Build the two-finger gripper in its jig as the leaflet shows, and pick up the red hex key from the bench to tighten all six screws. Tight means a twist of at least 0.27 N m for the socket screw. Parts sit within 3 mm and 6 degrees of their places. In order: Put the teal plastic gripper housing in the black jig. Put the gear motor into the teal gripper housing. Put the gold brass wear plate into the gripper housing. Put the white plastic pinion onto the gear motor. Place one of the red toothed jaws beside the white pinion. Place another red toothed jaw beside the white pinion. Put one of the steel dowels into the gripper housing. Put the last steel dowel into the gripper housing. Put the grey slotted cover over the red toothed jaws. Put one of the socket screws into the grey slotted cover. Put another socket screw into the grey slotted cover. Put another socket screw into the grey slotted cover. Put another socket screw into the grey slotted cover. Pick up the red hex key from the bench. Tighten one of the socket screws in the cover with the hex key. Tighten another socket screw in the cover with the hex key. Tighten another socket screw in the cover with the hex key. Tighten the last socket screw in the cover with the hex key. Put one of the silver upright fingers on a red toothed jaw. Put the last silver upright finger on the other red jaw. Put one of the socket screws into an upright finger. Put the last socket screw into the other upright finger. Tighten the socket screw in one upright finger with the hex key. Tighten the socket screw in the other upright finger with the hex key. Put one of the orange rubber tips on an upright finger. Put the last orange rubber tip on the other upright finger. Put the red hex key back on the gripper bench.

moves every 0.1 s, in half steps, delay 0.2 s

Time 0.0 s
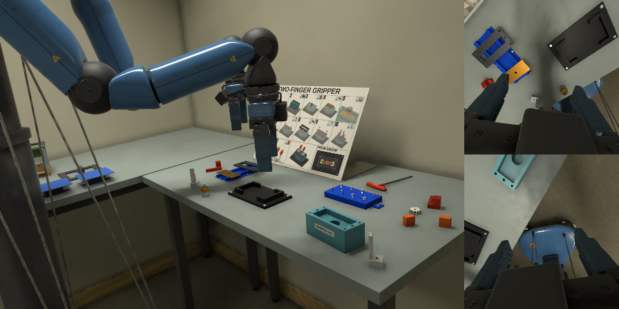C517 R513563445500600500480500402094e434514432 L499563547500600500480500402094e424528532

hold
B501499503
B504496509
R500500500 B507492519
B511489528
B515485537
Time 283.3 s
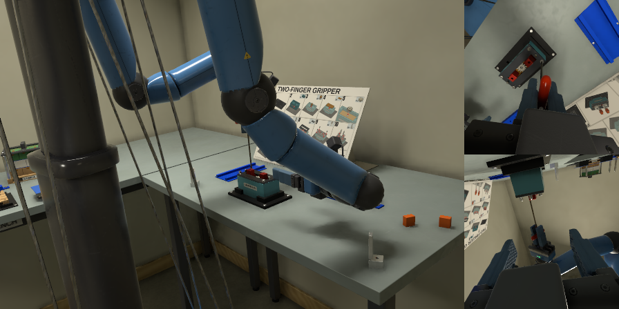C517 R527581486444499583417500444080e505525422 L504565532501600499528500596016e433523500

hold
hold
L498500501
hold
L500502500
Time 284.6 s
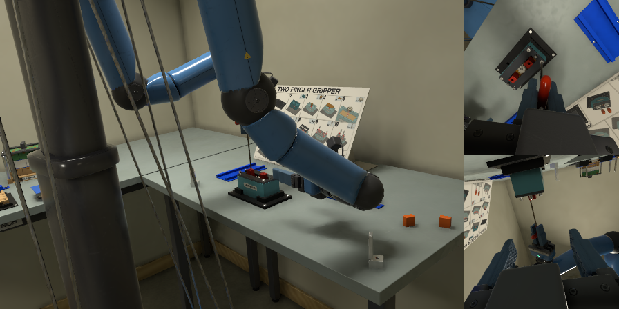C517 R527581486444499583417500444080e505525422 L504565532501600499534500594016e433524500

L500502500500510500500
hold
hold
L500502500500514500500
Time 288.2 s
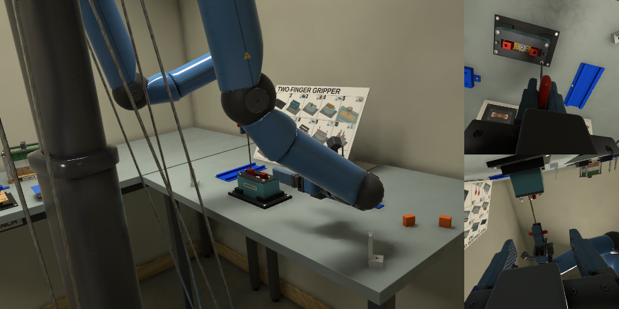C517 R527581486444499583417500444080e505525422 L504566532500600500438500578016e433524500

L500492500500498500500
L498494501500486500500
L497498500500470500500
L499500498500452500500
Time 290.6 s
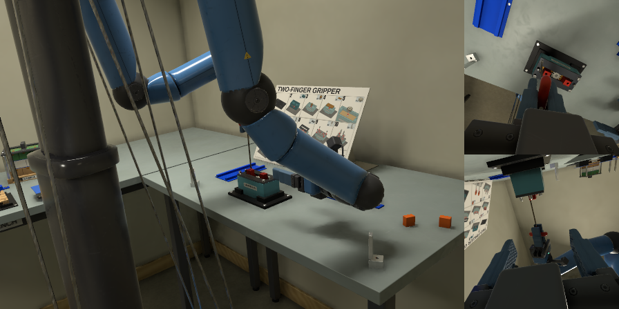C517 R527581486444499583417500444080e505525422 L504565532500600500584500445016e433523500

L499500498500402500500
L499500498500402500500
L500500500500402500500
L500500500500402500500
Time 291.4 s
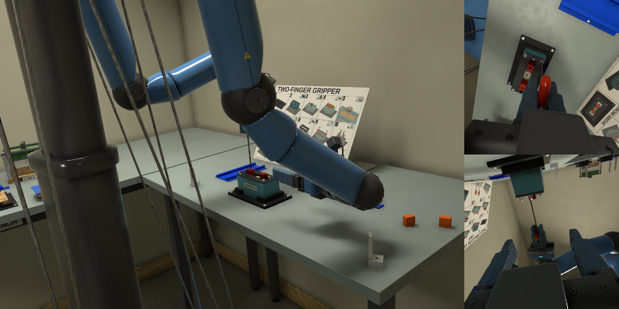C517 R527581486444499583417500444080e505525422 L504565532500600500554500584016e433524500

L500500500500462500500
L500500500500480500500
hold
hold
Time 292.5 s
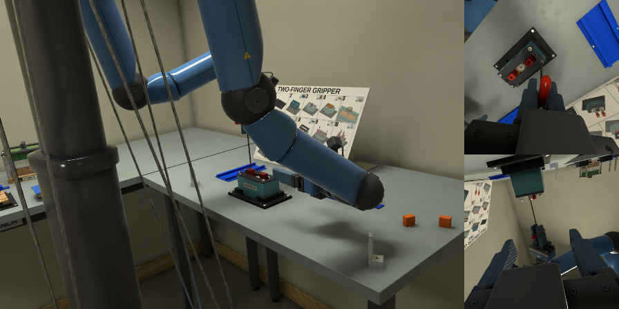C517 R527581486444499583417500444080e505525422 L504565532500600500526500597016e433524500

L498502501500512500500
L498500501500514500500
L500502500500514500500
L500502500500512500500
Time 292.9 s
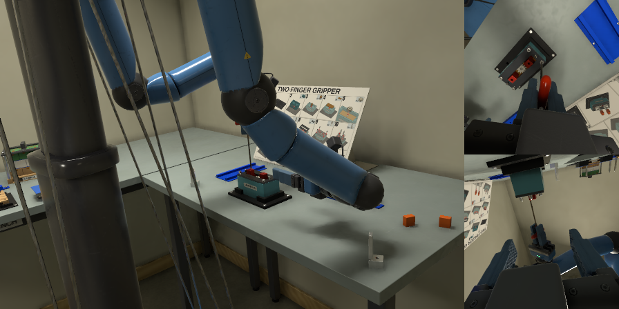C517 R527581486444499583417500444080e505525422 L504566532500600500533500594016e433524500

L500502500500508500500
L500502500500504500500
hold
hold
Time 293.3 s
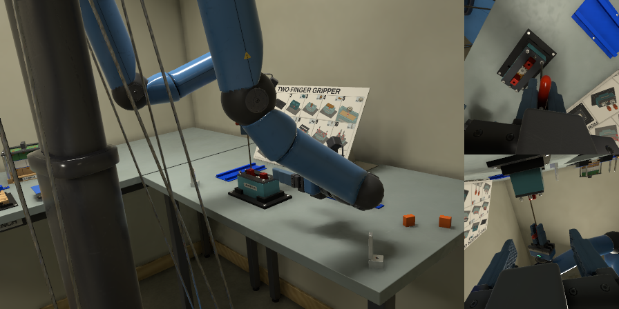C517 R527581486444499583417500444080e505525422 L504566532500600499541500591016e433524500

L500502500500514500500
L500502500500532500500
L500502500500550500500
L500502500500568500500
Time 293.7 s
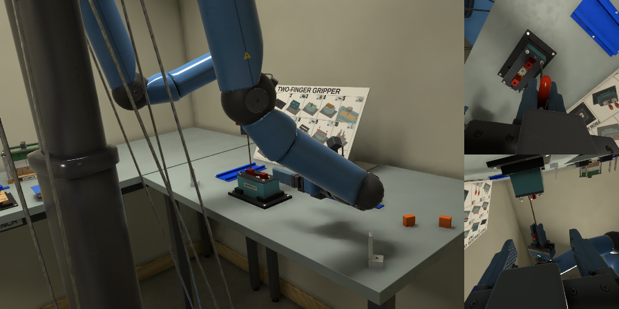C517 R527581486444499583417500444080e505525422 L504566532500600499546500589016e433524500

L500502500500586500500
L500502500500598500500
L500502500500602500500
L500502500500604500500
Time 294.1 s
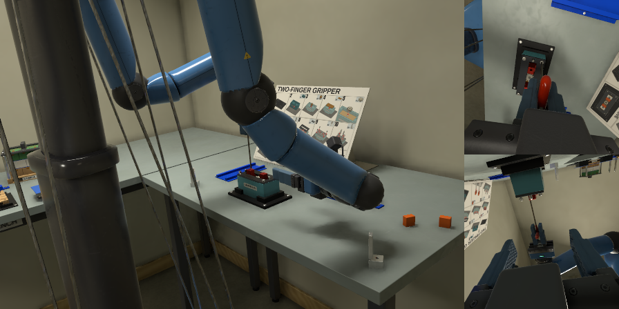C517 R527581486444499583417500444080e505525422 L504566532500600500583500556016e433524500

L500502500500604500500
L498502501500604500500
L498502501500604500500
L500502500502604499500
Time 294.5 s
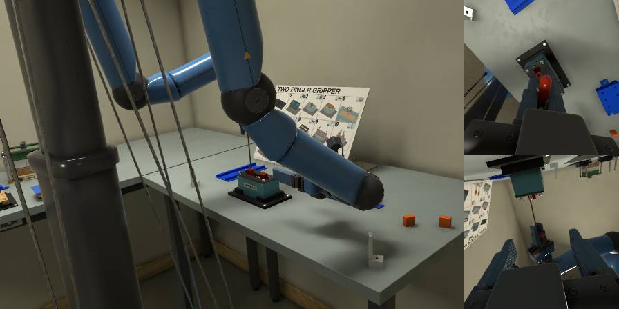C517 R527581486444499583417500444080e505525422 L504566532500600500596500471016e433523500

L500502500502604499500
L500502500500602500500
L500502500500604500500
L500502500500604500500
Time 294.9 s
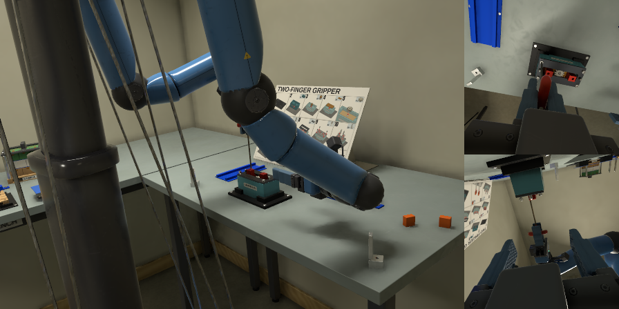C517 R527581486444499583417500444080e505525422 L504566532500600500555500416016e433524500

L500502500500602500500
L500502500502602499500
L500502500502604499500
L500502500500604500500
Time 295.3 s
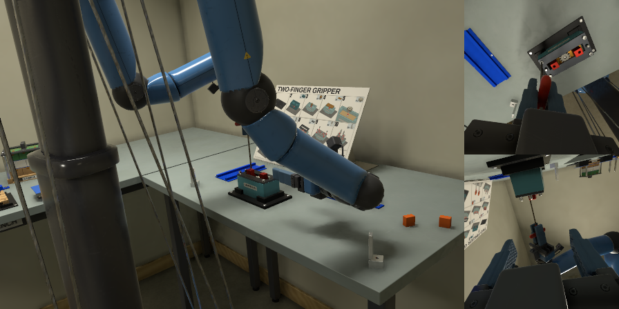C517 R527581486444499583417500444080e505525422 L504566532500600500470500405016e433524500

L500502500500604500500
L500502500500602500500
L500500500500602500500
L500500500502604499500
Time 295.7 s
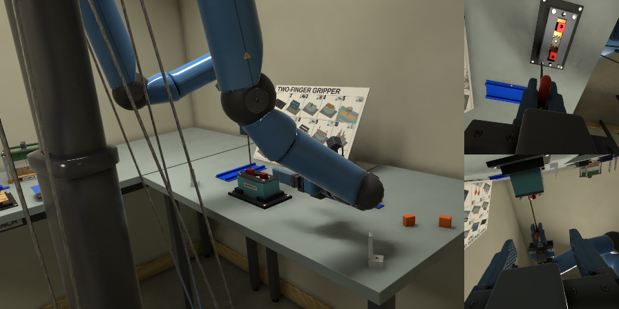C517 R527581486444499583417500444080e505525422 L504566532500600500411500455016e433524500

L500500500502604499500
L500500500500600500500
L500500500500590500500
L498500501500576500500
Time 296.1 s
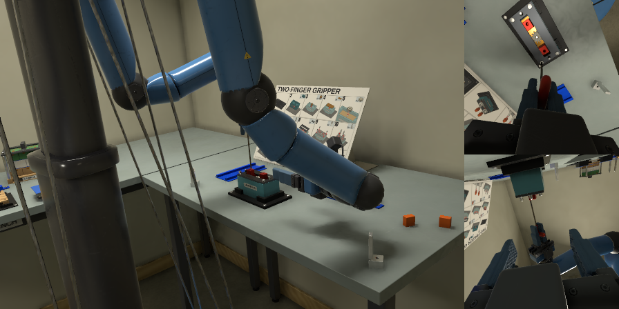C517 R527581486444499583417500444080e505525422 L504566532500600500403500522016e433524500

L498500501500558500500
L500500500500538500500
L500498500500520500500
L500496500
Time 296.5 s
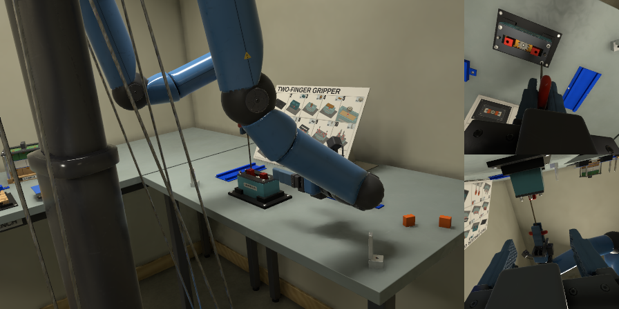C517 R527581486444499583417500444080e505525422 L504566532500600500431500573016e433524500

L500494500
L500492500500498500500
L500494500500486500500
L499498498500470500500
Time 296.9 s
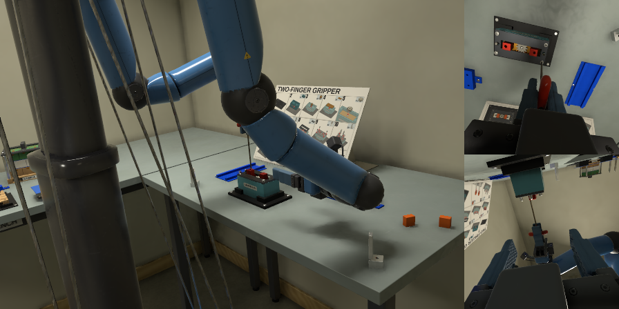C517 R527581486444499583417500444080e505525422 L504565532500600499438500578016e433523500

L499500498500452500500
L500500500500436500500
L500500500500418500500
L500500500500406500500
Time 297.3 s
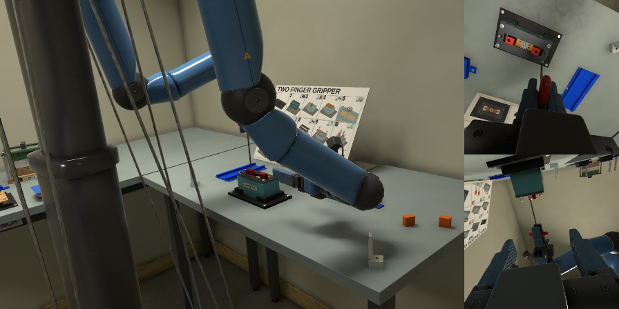C517 R527581486444499583417500444080e505525422 L504565532500600500422501563016e433524500

L500500500500404500500
L500500500500402500500
L499500498500402500500
L499500498498402501500
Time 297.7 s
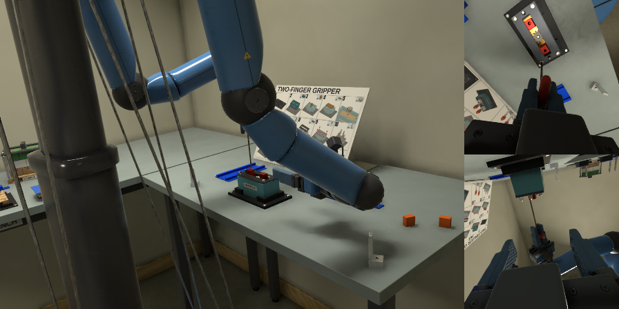C517 R527581486444499583417500444080e505525422 L505565532501600500400501500016e433524500

L500498500498402501500
L501498502500402500500
L500500500500400500500
L499500498500400500500
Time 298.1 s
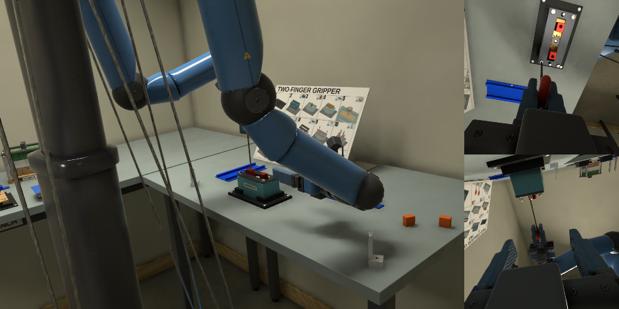C517 R527581486444499583417500444080e505525422 L504565532500600500434500425016e433524500

L500498500500402500500
L500498500500402500500
L500500500498402501500
L500500500498402501500
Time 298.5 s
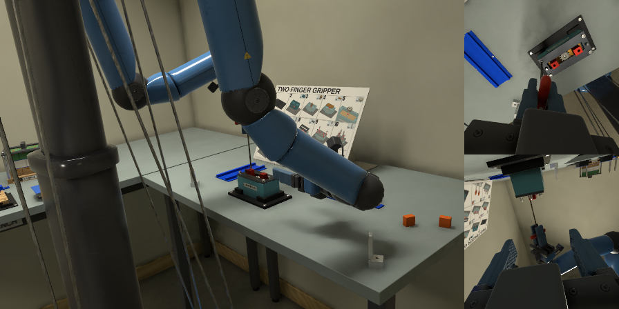C517 R527581486444499583417500444080e505525422 L504565532500600500495500400016e433524500

L500498500500402500500
L500498500500402500500
L499500498500402500500
L497500500500400500500
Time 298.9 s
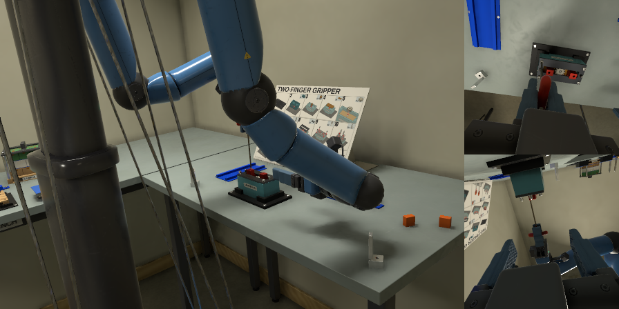C517 R527581486444499583417500444080e505525422 L504565532500600500565500424016e433523500

L500500500500400500500
L500500500500402500500
L500498500500402500500
L500498500500402500500
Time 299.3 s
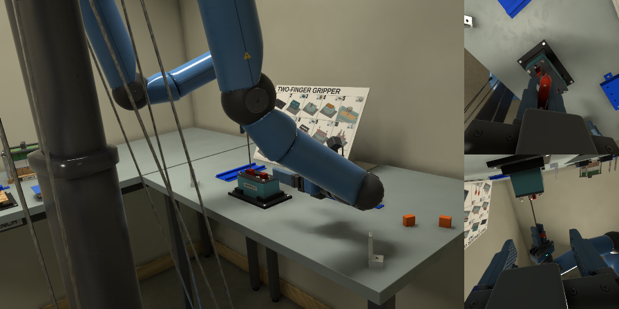C517 R527581486444499583417500444080e505525422 L504565532500600500600500490016e433524500

L500500500500402500500
L500500500500404500500
L500498500500412500500
L500498500500426500500
